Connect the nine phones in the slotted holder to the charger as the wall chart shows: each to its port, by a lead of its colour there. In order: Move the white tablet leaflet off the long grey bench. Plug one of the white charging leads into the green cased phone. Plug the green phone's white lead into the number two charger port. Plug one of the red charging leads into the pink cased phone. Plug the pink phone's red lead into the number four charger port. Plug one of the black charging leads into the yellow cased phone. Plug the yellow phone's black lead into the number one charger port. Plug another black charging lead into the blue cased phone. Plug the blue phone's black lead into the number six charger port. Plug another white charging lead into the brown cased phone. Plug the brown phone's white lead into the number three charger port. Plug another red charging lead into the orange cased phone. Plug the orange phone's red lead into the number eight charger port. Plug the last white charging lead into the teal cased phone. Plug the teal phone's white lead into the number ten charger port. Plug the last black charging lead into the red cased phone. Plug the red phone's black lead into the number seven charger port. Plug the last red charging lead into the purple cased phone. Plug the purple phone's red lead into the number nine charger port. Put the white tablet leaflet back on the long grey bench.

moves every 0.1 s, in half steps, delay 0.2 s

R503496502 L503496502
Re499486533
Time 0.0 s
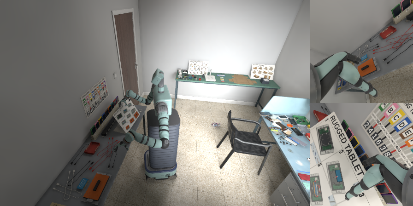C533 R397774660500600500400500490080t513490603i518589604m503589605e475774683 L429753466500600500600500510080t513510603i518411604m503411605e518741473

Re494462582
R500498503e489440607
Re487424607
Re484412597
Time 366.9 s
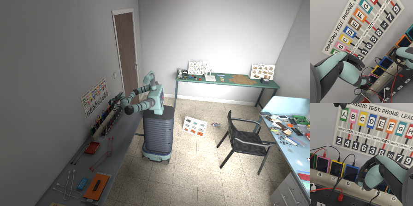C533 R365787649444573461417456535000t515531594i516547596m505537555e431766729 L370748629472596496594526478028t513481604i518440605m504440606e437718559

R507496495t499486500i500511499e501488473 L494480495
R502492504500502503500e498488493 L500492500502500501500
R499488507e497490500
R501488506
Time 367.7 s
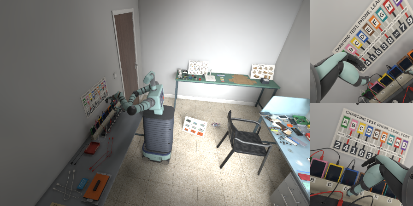C533 R367787644431567473429442540052t513495605i513583605m505537562e432764719 L365739624467594507592534481028t513481604i518440605m504440606e443717556

R524464514
R533456513e493496518
R533452516e495494516 L503496502
R528442520e495494519
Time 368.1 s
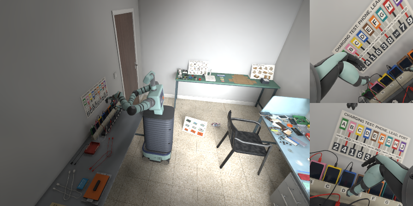C533 R370781646431567473429442540052t513495605i513583605m505537562e431763723 L365739625467594507592534481028t513481604i518440605m504440606e443717556

R521432525e494486521
R516436525e493484518
R511446522e494486513
R507464513
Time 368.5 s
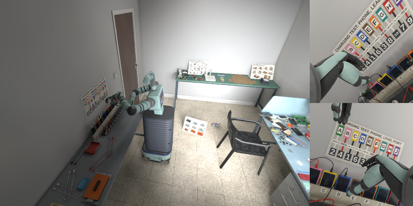C533 R376768651431567473429442540052t513495605i513583605m505537562e430761728 L365739625467594507592534481028t513481604i518440605m504440606e443717556

hold
hold
hold
hold
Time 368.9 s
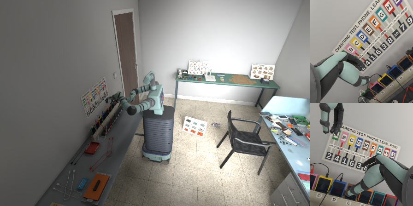C533 R376763653431567473429442540052t513495605i513583605m505537562e429760729 L365739625467594507592534481028t513481604i518440605m504440606e443717556

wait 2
R502496504 L503496505
hold
R502498504
hold
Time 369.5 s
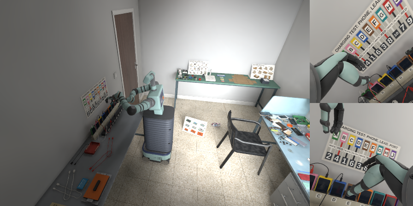C533 R376763653431567473429442540052t513495605i513583605m505537562e429760729 L365739625467594507592534481028t513481604i518440605m504440606e443717556

L503496502
R505496504t500502500i500498499
R507492521502500497500t500505497i500491491 L503498505
R510488542505500494500t500509491i500488486 L505498507
R513484567508500493500t500511487i501490488e500500554 L507500511
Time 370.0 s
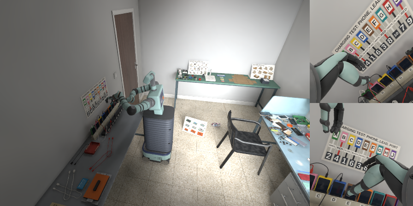C533 R376763654431567473429442540049t513497605i513580605m505537562e429761731 L365739625467594507592534481028t513481604i518440605m504440606e442717556

R517482588510500490500t500510488i501491494e501498572 L508502516
R522480601512500489500t500510493i501490499e507500582 L509502517
R521478609513500487500t500509497i501488500e514502585 L511502519
R521476611513500487500t501511499i501492500e520496587 L511502519
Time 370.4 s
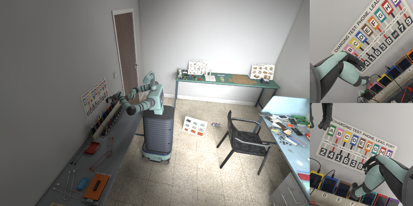C533 R380760670436573478425445536028t513510592i513565592m505537562e430762746 L366740627467594507592534481028t513481604i518440605m504440606e441718557

R523478610513502487500t501510500i501495500e524490586 L510504516
R521476611514502486500i500497500e530484588 L510504516
R521476611514500486500t500502500i500499500e536478590 L510502516
R523478613514500486500t500496499i501496498m500500499 L509502517
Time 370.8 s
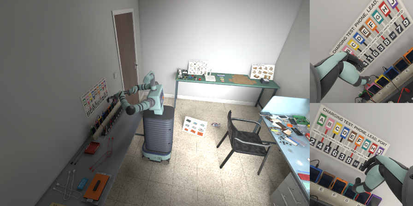C533 R385756694443581485420449531011t514522591i515555592m505537562e436760766 L368741631467594507592534481028t513481604i518440605m504440606e439718558

R523478613514502486500t500497500i500499500m500499500 L509504517
R521476611513502487500t500501500m500500501 L509504517
R521476611513500487500t500502500i500499500m500500499 L510504516
R521478611514500486500i500501500m500501500 L510502516
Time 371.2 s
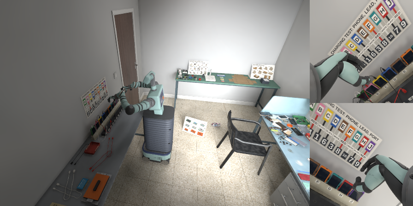C533 R389752719452587493415455526011t514521590i515553591m505536562e447754785 L369743634467594507592534481028t513481604i518440605m504440606e437718559

R523478610514500486500i500499500 L510502516
R520478600513500487500t501502500i500501500m500500501 L509502515
R517480591512502489500 L507502513
R514484570509502492500t500501500 L505502509
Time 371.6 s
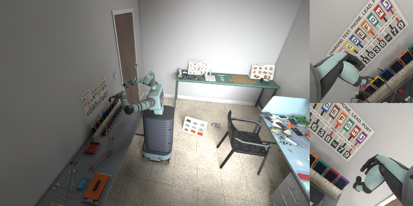C533 R394747744461592502410462521009t514523590i515553592m505537562e464749799 L371744638467594507592534481028t513481604i518440605m504440606e434719561

R510488546505500494500e527500514 L505500507
R505494522
hold
hold
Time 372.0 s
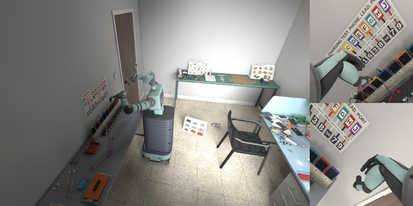C533 R397745757466594506408466519008t515525590i515554591m505537562e471747803 L372745640467594507592534481028t513481604i518440605m504440606e433719562

hold
hold
hold
hold
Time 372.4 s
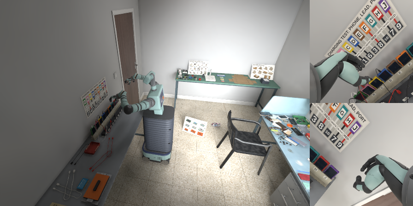C533 R397745757467594507408466519008t514525590i515554591m505537562e472747803 L372745640467594507592534481028t513481604i518440605m504440606e433719562

R502496497 L501498498
hold
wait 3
B500502500
B500507500
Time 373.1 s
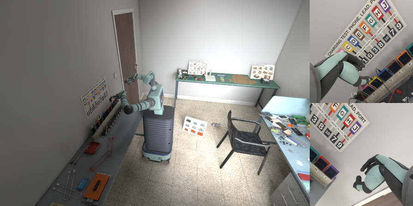C533 R397745757467594507408466519008t514525590i515554591m505537562e471747803 L372745640467594507592534481028t513481604i518440605m504440606e433719562

B500512500
R501496493 L502498491 B501517500
B501522500
B501527500
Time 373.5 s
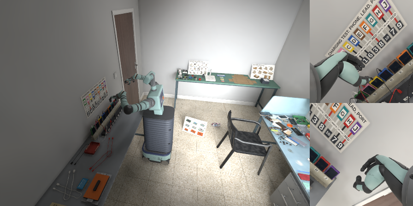C533 R396745754467594506408466519008t514525590i515554591m505537562e470747799 L371745637467594507592534481028t513481604i518440605m504440606e432719557

B501532500
B501536500
B501540500
B501544500
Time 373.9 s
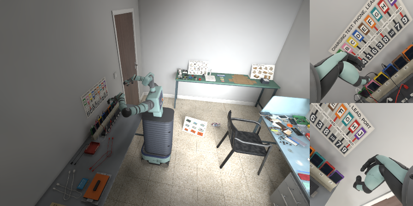C533 R393745742467594506408466519008t514525590i515554591m505537562e467747785 L368745624467594507592534481028t513481604i518440605m504440606e429719543

B501548500
B502552500
B502555500
B501558500
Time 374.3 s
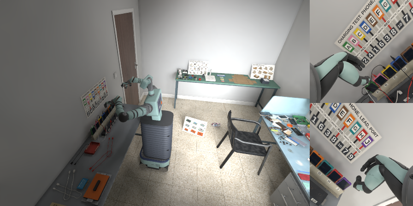C533 R388745722467594507408466519008t514525590i515554591m505537562e462747765 L363745604467594507592534481028t513481604i518440605m504440606e424719523

B502561500
B502564500
B502566500
B502568500
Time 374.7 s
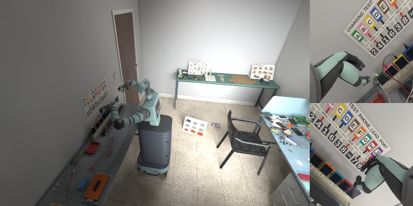C533 R382745696467594507408466519008t514525590i515554591m505537562e456747738 L357745579467594507592534481028t513481604i518440605m504440606e417719497

L501498498 B502570500
B502572500
B502573500
B502572500
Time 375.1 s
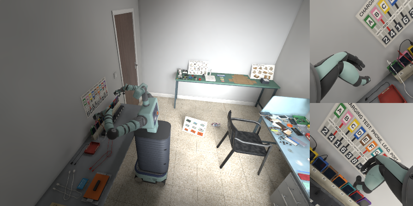C533 R375745666467594507408466519008t514525590i515554591m505537562e448747708 L350745549467594507592534481028t513481604i518440605m504440606e410719466

B502573500
B502573500
B502573500
B502572500
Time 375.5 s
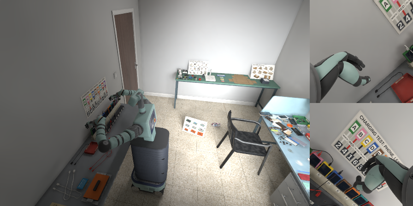C533 R367745634467594507408466519008t514525590i515554591m505537562e441747676 L342745517467594507592534481028t513481604i518440605m504440606e402719435

B502571500
B502570500
B502568500
B502565500
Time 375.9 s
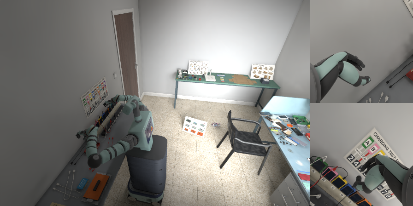C533 R359745603467594507408466519008t514525590i515554591m505537562e433747646 L334745486467594507592534481028t513481604i518440605m504440606e395719404

B502563500
B502561500
B502558500
B501554500
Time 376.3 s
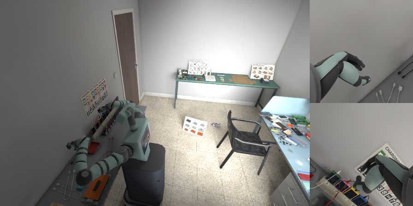C533 R352745575467594507408466519008t514525590i515554591m505537562e426747618 L327745457467594507592534481028t513481604i518440605m504440606e388719376

B501551500
B501547500
B501543500
B501539500
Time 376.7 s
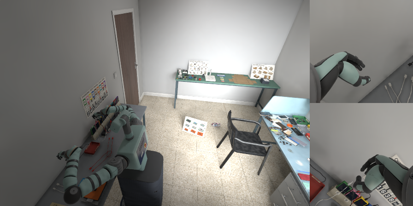C533 R347745551467594507408466519008t514525590i515554591m505537562e421747596 L322745434467594507592534481028t513481604i518440605m504440606e383719354

B501535500
B501530500
B501526500
B501521500
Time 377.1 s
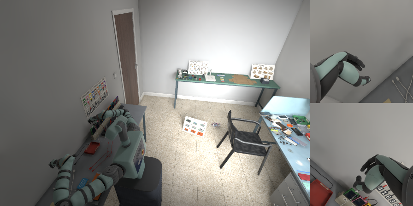C533 R343745535467594507408466519008t514525590i515554591m505537562e417747580 L318745418467594507592534481028t513481604i518440605m504440606e379719339

B501516500
B500511500
B500506500
hold
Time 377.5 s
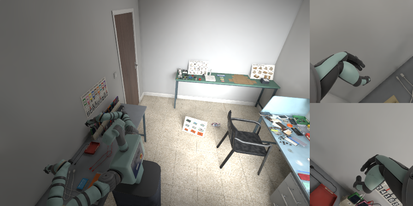C533 R341745527467594507408466519008t514525590i515554591m505537562e416747574 L316745410467594507592534481028t513481604i518440605m504440606e377719332

hold
hold
hold
hold
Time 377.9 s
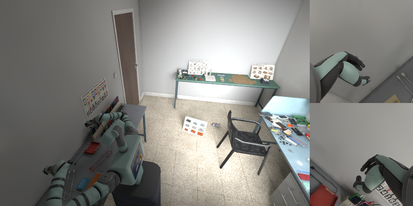C533 R341745526467594507408466519008t514525590i515554591m505537562e415747573 L316745409467594507592534481028t513481604i518440605m504440606e377719331

R498504480501498498500
R494516462500498497500
R489528440499496494500
R484536421501494493500
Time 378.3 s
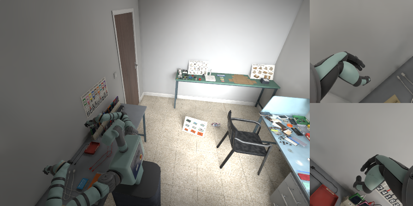C533 R340746524467594507408467519008t514525590i515554591m505537562e412747571 L316745409467594507592534481028t513481604i518440605m504440606e377719331

R481542405499492492500e427522447
R478546399499492492500e426528439
R480548397499492492500e430526434
R481548395499490492500e436526429
